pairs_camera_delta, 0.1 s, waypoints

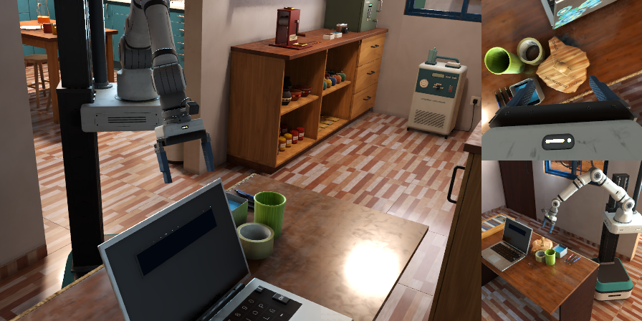R -122 29 1164, 21 98 7, -78 21 -60, 110. Camera 665, 5 -92 -38

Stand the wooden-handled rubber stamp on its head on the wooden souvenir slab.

done
